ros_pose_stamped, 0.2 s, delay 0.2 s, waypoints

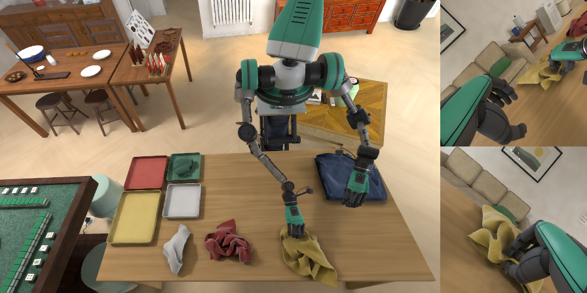R 716 -11 29, 50 5 -87, 86 8 50, 10, tips 16 32 124, 21 55 126, 4 58 125, -12 57 122, -28 59 109. L 608 188 173, 24 -11 -96, -88 40 -26, 44, tips 15 -17 124, 21 -76 125, 4 -76 125, -13 -77 122, -28 -79 109. Base. Camera 1011 -276 1108, -61 -8 -79, -1 100 -9
right_pose: {position: {x: 0.7163, y: -0.0112, z: 0.0289}, orientation: {x: 0.649, y: 0.715, z: 0.194, w: 0.173}}
right_gripper: {position: 0.0100}
right_thumb: {thumb_x: 0.0156, thumb_y: 0.0319, thumb_z: 0.1244}
right_index: {index_x: 0.0214, index_y: 0.0554, index_z: 0.1261}
right_middle: {middle_x: 0.0044, middle_y: 0.0584, middle_z: 0.1254}
right_ring: {ring_x: -0.0124, ring_y: 0.0565, ring_z: 0.1219}
right_little: {little_x: -0.0281, little_y: 0.0585, little_z: 0.1090}
left_pose: {position: {x: 0.6076, y: 0.1879, z: 0.1726}, orientation: {x: -0.536, y: 0.834, z: -0.112, w: 0.072}}
left_gripper: {position: 0.0439}
left_thumb: {thumb_x: 0.0147, thumb_y: -0.0174, thumb_z: 0.1242}
left_index: {index_x: 0.0212, index_y: -0.0764, index_z: 0.1251}
left_middle: {middle_x: 0.0041, middle_y: -0.0762, middle_z: 0.1251}
left_ring: {ring_x: -0.0128, ring_y: -0.0771, ring_z: 0.1216}
left_little: {little_x: -0.0277, little_y: -0.0788, little_z: 0.1094}
base: {forward: 0.0000, left: 0.0000, turn_left: 0.000}

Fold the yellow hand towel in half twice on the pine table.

right_pose: {position: {x: 0.7203, y: -0.0106, z: 0.0284}, orientation: {x: 0.649, y: 0.715, z: 0.194, w: 0.172}}
right_gripper: {position: 0.0000}
right_thumb: {thumb_x: 0.0150, thumb_y: 0.0404, thumb_z: 0.1247}
right_index: {index_x: 0.0214, index_y: 0.0466, index_z: 0.1243}
right_middle: {middle_x: 0.0044, middle_y: 0.0504, middle_z: 0.1254}
right_ring: {ring_x: -0.0125, ring_y: 0.0476, ring_z: 0.1213}
right_little: {little_x: -0.0275, little_y: 0.0505, little_z: 0.1091}
left_pose: {position: {x: 0.6075, y: 0.1877, z: 0.1720}, orientation: {x: -0.536, y: 0.834, z: -0.112, w: 0.072}}
left_gripper: {position: 0.0440}
left_thumb: {thumb_x: 0.0146, thumb_y: -0.0176, thumb_z: 0.1245}
left_index: {index_x: 0.0212, index_y: -0.0767, index_z: 0.1252}
left_middle: {middle_x: 0.0041, middle_y: -0.0755, middle_z: 0.1251}
left_ring: {ring_x: -0.0128, ring_y: -0.0770, ring_z: 0.1216}
left_little: {little_x: -0.0275, little_y: -0.0791, little_z: 0.1094}
base: {forward: -0.0004, left: 0.0004, turn_left: -0.001}
